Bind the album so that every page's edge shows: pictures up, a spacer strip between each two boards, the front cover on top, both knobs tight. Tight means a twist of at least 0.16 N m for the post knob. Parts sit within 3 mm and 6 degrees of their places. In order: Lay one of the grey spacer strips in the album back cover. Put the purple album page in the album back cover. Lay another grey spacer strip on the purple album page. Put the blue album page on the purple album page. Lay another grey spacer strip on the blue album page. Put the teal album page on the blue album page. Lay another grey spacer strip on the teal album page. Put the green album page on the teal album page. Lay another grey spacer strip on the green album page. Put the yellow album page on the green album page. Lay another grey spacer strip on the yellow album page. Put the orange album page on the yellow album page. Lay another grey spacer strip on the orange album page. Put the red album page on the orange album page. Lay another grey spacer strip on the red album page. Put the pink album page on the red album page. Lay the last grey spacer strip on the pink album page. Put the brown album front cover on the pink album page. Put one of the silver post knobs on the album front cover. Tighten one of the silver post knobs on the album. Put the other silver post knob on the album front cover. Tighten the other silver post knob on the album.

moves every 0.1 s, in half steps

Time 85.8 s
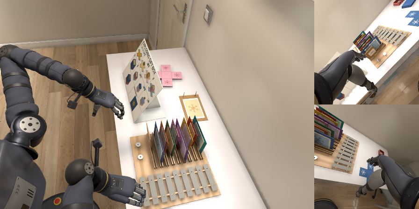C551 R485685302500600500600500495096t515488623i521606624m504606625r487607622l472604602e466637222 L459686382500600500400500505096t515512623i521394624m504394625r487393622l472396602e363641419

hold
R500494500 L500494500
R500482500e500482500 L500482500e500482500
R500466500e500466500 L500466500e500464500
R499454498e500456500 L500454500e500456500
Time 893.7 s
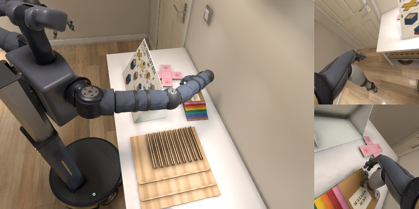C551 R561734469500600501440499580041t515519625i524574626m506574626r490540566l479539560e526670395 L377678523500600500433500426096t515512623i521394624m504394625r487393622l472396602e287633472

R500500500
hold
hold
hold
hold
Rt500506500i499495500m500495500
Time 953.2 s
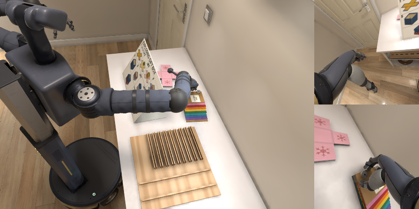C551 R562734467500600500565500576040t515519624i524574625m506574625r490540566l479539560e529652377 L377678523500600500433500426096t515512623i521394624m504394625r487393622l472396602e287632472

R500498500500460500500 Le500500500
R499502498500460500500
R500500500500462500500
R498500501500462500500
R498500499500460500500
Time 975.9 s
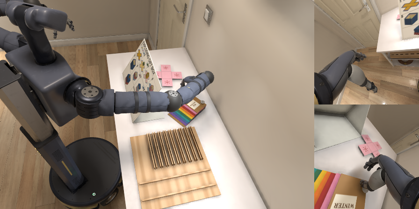C551 R562734467500600501443499582040t516520624i524574626m506574625r490540566l479540559e527670391 L377678523500600500433500426096t515512623i521394624m504394625r487393622l472396602e287632472

R500500500500480500500t499499501
hold
Rt498499501
hold
hold
hold
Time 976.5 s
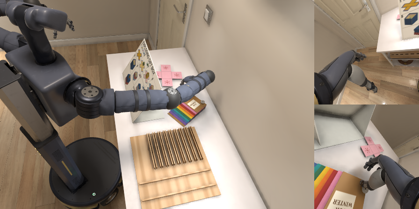C551 R562734467500600500439500579040t515519625i524574626m506574625r490540566l479540559e526670395 L377678523500600500433500426096t515512623i521394624m504394625r487393622l472396602e287632472

hold
R500494500
R502488499
R504480499t498499499
R505478496500502500500
R516486491500506500500t500500499
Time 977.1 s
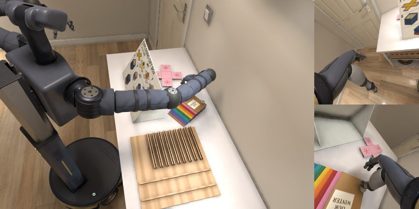C551 R562731467500600500440500580041t514519624i524574626m506574625r490540566l479540559e527669394 L377678523500600500433500426096t515512623i521394624m504394625r487393622l472396602e287632472

R526496484500510500500t501501500
R534500480500512500500
R534500480500514500500
R525500484500510500500
R516500489498506501500
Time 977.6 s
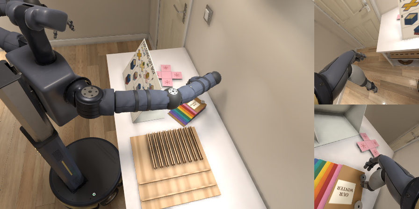C551 R570730462500600501448500585040t514520624i524574626m506574625r490540566l479540559e527669394 L377678523500600500433500426096t515512623i521394624m504394625r487393622l472396602e287632472

R507500496
hold
hold
hold
hold
R501504502
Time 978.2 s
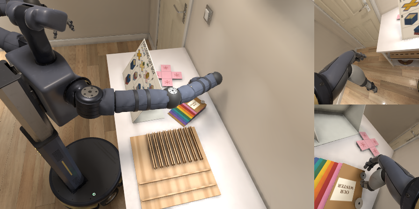C551 R571730462500600500449500586040t514520624i524574626m506574625r490540566l479540559e526669395 L377678523500600500433500426096t515512623i521394624m504394625r487393622l472396602e287632472

R503508503
R503512503
R501512502
R500512500
R500510500
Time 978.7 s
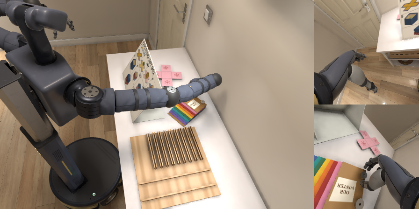C551 R571733462500600500449500586040t514520624i524574626m506574625r490540566l479540559e525671398 L377678523500600500433500426096t515512623i521394624m504394625r487393622l472396602e287632472

R500508500
R502506499
hold
hold
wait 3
R500498500t501504500i500494500m500495500
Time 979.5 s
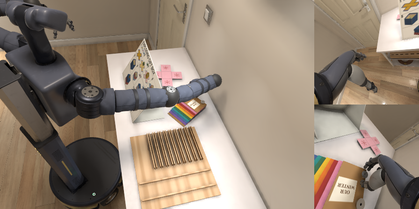C551 R572734462500600500449500586040t514520624i524574626m506574625r490540566l479540559e525671399 L377678523500600500433500426096t515512623i521394624m504394625r487393622l472396602e287632472

R499498498
R499498498t500504500i500494500m500495500
Rt500504500i500494500m500495500
Ri500494500m500495500
Rt500504500i500494500m500495500
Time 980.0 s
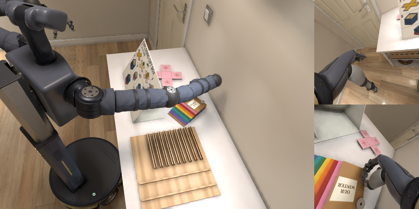C551 R572734462500600500449500586025t515525624i524565626m506566625r490540566l479540559e525671398 L377678523500600500433500426096t515512623i521394624m504394625r487393622l472396602e287632472

Rt500504500i500498500m500495500
Rt500504500m500495500
Rt500499500m500495500
Rt501507498i499493498m500497498
R500504500t502521493i498486495m500491495r500500498l500500498
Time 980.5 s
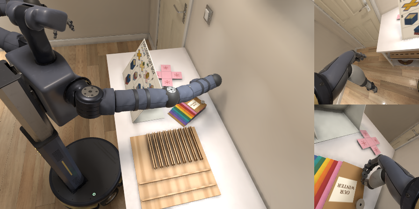C551 R571734462500600500449500586019t515528624i524562626m506561625r490540566l479540559e525671399 L377678523500600500433500426096t515512623i521394624m504394625r487393622l472396602e287632472

R500506500t503527491i498485495m500489494r500500497
R500506500l501500497
R500510500t503529489i497485494m499488494r500500497
Rt503532486i497483493m499486493r500500497l501501498
R500512500500500500500t504535484i496482492m499485492l500500498
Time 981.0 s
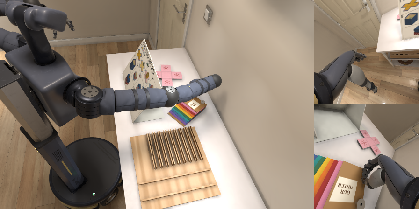C551 R571734462500600500449500586015t515530624i525560625m505560624r490540561l479540555e525672399 L377678523500600500433500426096t515512623i521394624m504394625r487393622l472396602e287632472

Ri496482493r500500497l500500498
Rl500500498
Rr500501497l500501498
hold
hold
R502512501498516501500r500501498l500501498e510494464
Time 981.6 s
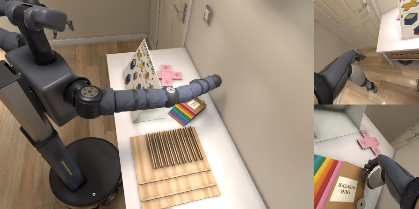C551 R572734462500600500450500586015t514530624i524561625m505561624r490541558l479541552e525672399 L377678523500600500433500426096t515512623i521394624m504394625r487393622l472396602e287632472

R502512501498530501500
R499512498500536500500
R500510500500534500500
R502510499500522500500
Rt511533485m500482492r499501500
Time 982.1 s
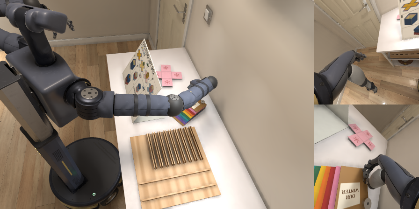C551 R571734462500600501473500596015t509531623i524560625m505562625r490542556l478542551e528669385 L377678523500600500433500426096t515512623i521394624m504394625r487393622l472396602e287634472

hold
R501510498 L504500501
hold
hold
R501512498498512501500t512533485i497482492
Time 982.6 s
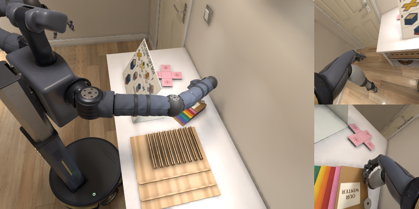C551 R571734462500600501473499596014t510531623i524560625m503561625r490543556l478542551e528669385 L377678523500600500433500426096t515512623i521394624m504394625r487393622l472396602e287634472

R501512498498524501500
R499512498500530500500
R498512499500528500500 L500500500
R498512499499518502500t514533485
hold
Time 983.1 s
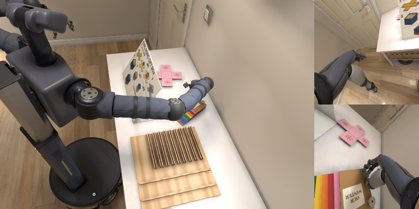C551 R571735462500600501493499600014t509532623i525559624m503561625r490543556l478542551e529667378 L377678523500600500433500426096t515512623i521394624m504394625r487393622l472396602e287634472

R498512499498502501500
Rt516533484i495483492m502482491
hold
hold
R498512499498514501500
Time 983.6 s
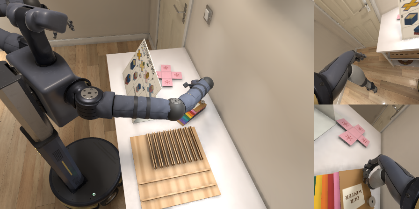C551 R572735462501600501494499600015t510531623i523561625m504561625r490543556l478542551e529667378 L377678523500600500433500426096t515512623i521394624m504394625r487393622l472396602e287634472

R498512499499524502500e500486485
R495512497499528502500t516534484i497480492
R496512499498528501500m500484492
R498512499500518500500
R498512499500508500500
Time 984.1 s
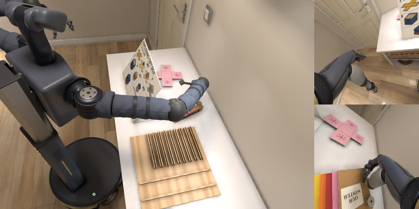C551 R571735462500600501514499599015t514531623i523562625m505559624r490543556l478542551e529663375 L377678523500600500433500426096t515512623i521394624m504394625r487393622l472396602e287633472

hold
hold
R500508500i497478491m500487493
R500504500
R498502501
